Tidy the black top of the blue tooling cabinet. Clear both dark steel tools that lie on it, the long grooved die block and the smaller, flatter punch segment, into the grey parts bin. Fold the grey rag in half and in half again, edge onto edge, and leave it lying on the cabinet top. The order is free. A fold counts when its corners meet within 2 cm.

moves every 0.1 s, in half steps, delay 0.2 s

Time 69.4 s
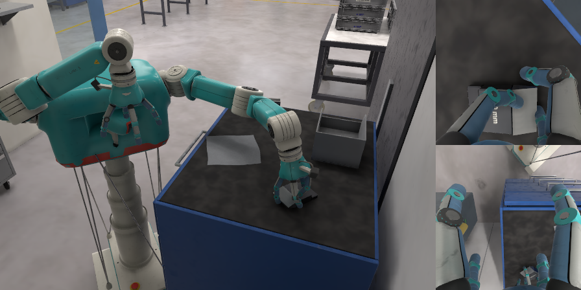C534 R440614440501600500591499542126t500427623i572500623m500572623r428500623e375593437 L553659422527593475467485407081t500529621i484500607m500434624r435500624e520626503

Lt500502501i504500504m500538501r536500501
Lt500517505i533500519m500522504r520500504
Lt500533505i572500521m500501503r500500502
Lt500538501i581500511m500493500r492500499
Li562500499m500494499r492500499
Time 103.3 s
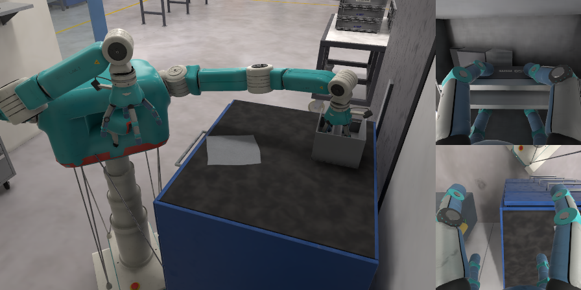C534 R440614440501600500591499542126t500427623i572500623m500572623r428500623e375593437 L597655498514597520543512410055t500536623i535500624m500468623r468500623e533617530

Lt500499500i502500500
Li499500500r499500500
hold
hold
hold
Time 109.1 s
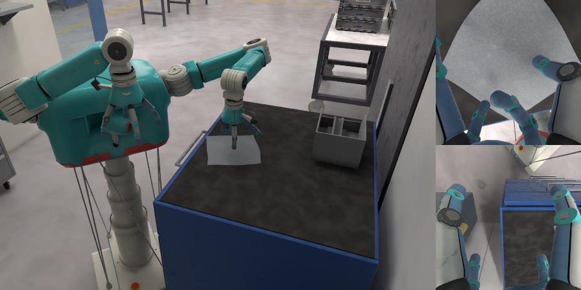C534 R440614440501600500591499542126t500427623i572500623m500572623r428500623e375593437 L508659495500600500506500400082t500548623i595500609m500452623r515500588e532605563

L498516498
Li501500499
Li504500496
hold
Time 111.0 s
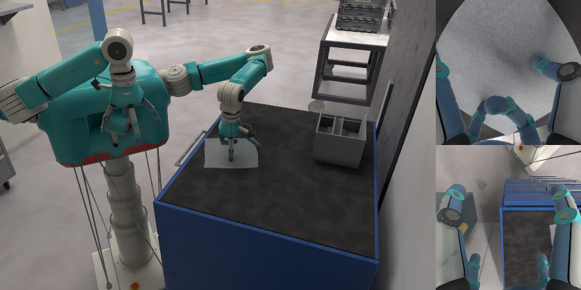C534 R440614440501600500591499542126t500427623i572500623m500572623r428500623e375593437 L505665487500600500501500400083t500547623i600500605m500451623r518500580e534609553

L468502428500518500500
L468502428500518500500
L469502430500518500500
L469502432500518500500
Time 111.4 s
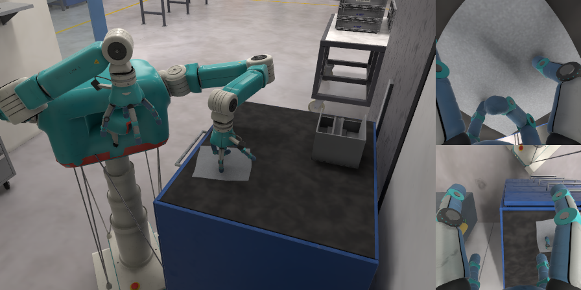C534 R440614440501600500591499542126t500427623i572500623m500572623r428500623e375593437 L499665472500600500488500401084t500547623i600500605m500451623r518500580e533613535

L469502432498516500500
L469502430498516500500
L471502436500516498500
L475502447500514498500
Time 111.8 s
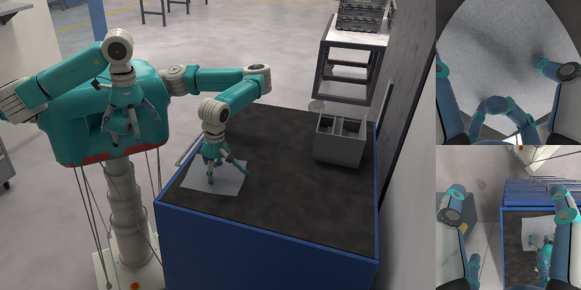C534 R440614440501600500591499542126t500427623i572500623m500572623r428500623e375593437 L493665457499600500475500403084t500547623i600500605m500450623r518500580e529615520

L482502464500510500500
hold
hold
hold
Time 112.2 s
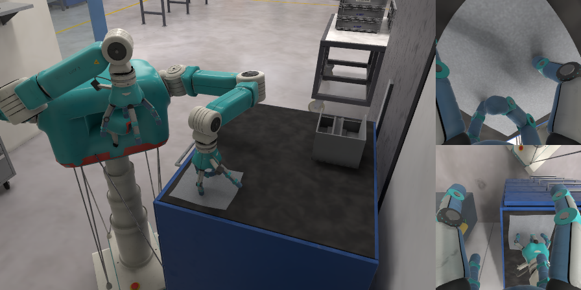C534 R440614440501600500591499542126t500427623i572500623m500572623r428500623e375593437 L488665446500600500466500406083t500547623i600500605m500451623r518500580e523616509

Rt500502499i513500493m500497500r503500500
Rt500517505i517500491m500482505r518500505
Rt500528507i516500491m500482505r518500505
Rt500529505i514500490m500482504r518500504
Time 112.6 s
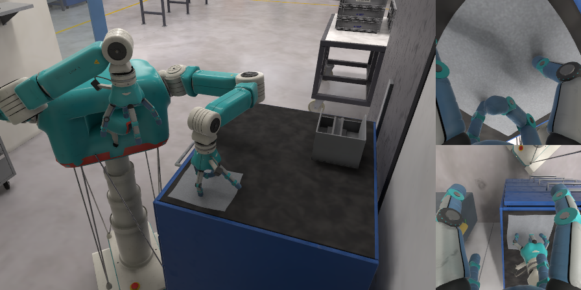C534 R440614440501600500591499542126t500428623i574500622m500572623r428500623e375593437 L488665445500600500466500406083t500547623i600500605m500451623r518500580e523616508

Rt500522502i510500492m500482502r518500502
Rt500512499i508500492m500482501r518500501
Rt500509498i505500495m500482500r518500500
Rt500507498m500485499r518500499
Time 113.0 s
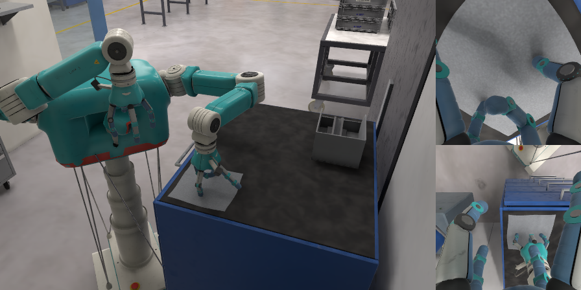C534 R440614440501600500591499542079t500459629i593500611m500551628r449500628e375593437 L488665445500600500466500406083t500547623i600500605m500451623r518500580e523616508

Rt500508497m500489498r518500497
Rt500509496m500493498r518500496
Rt500508496m500494498r517500495
Rm500495497r517500494
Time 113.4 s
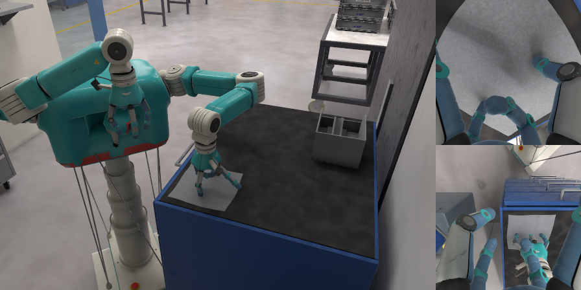C534 R440614440501600500591499542050t500469627i597500607m500532628r470500628e375593437 L488665445500600500466500406083t500547623i600500605m500451623r518500580e523616508

Rm500495497r516500493
Rm500496497r515500492
R498496502r515500491
Rr514500490
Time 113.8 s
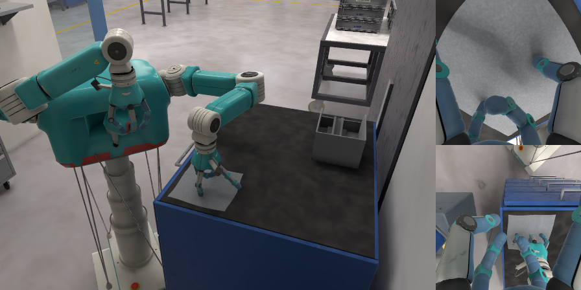C534 R440614440501600500591499542035t500477623i597500607m500525625r490500621e375593437 L488665445500600500466500406083t500547623i600500605m500451623r518500580e523616508

Rr513500489
R500496502r512500488
Rr510500488
Rr507500490
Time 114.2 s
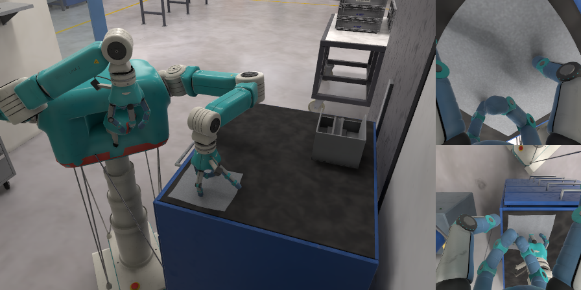C534 R440613440501600500591499542033t500477623i597500607m500523623r507500610e375593437 L488665445500600500466500406083t500547623i600500605m500451623r518500580e523616508

R509510505498494498500r505500491e500500500 L500496500
R524528510495482495500r503500493e500498502 L502482500
R535542515493472493500r502500493e503496504 L506470499
R539550518492468491500r501500494e509504503 L510466498
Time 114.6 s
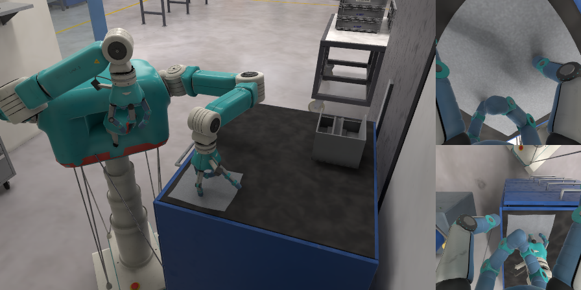C534 R440614441501600500590499543033t500477623i597500607m500523623r517500598e375592437 L488665445500600500466500406083t500548623i600500605m500451623r518500580e523616508

R542550520492470491500r500500494e512520500 L515470495
R526532512495480493500r500500494 L514484496
Rr500500495
Rr500500494
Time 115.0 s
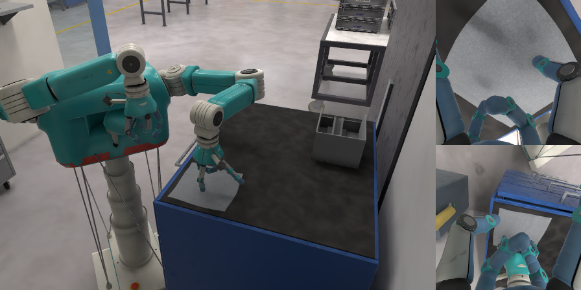C534 R449625444507600495579497561033t500477623i597500607m500523623r518500590e377594437 L490659444500600500466500406083t500548623i600500605m500452623r518500580e522613508

R498496502r499500495
R500498502r499500495
Rr499500496 Lt500497500m500504500
Lt500480501m500513501
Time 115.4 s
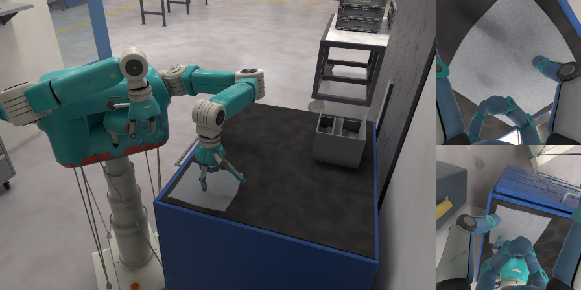C534 R450626444509599495577496564033t500477623i597500607m500523623r518500583e377595437 L491659444500600500466500406083t500548623i600500605m500452623r518500580e522613508

R498496502 Lt500481501
R498496502 Lt500481500m500512500
Lt500490499m500512499
Lm500512499
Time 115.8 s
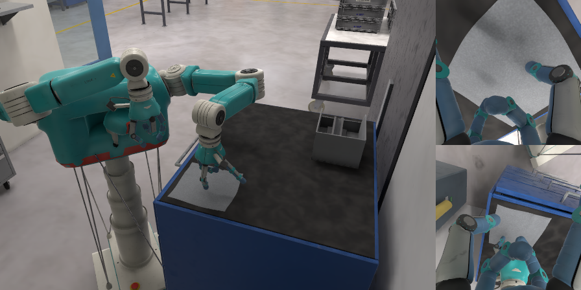C534 R450626444509599495577496564033t500477623i597500607m500523623r517500579e377595437 L491659444500600500466500406060t500533624i600500605m500460624r518500580e522613508

Lm500510499
hold
hold
hold
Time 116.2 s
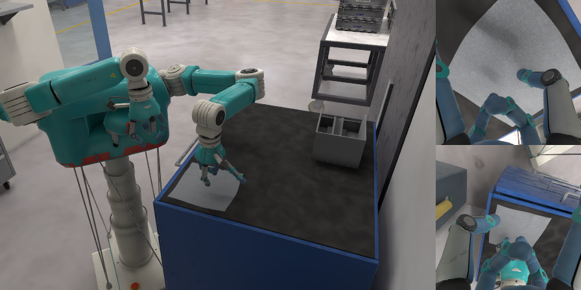C534 R450626444509599495577496564033t500477623i597500607m500523623r517500579e377595437 L491659444500600500466500406037t500524623i600500605m500473623r518500580e522613508

R513516508497488496500 L512490498
R530536513493476493500 L525486492
R541548518491472491500 L531484491
R541550518491470491500 L529484491
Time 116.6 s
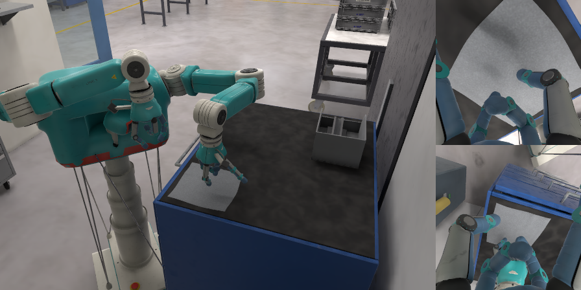C534 R452629445511599494573496569033t500477623i597500607m500523623r517500579e378596437 L492658443500600500466500406034t500524623i600500605m500476623r518500580e522613509

R541552518492468491500 L529482491
R541550518492468491500 L529482491
R541550518491470491500 L527484492
R537546516491472491500 L523488492
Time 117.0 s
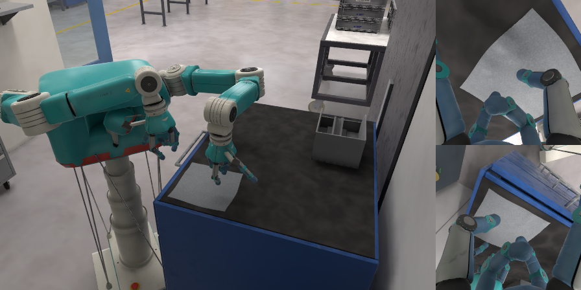C534 R462640448519598491555497583033t500477623i597500607m500523623r517500579e382602438 L499655441500600500466500406034t500524623i600500605m500476623r518500580e522612509

R531540515493474493500 L519488495
R524530512495480495500 L517488495
R515516508497490496500 L512492498
hold
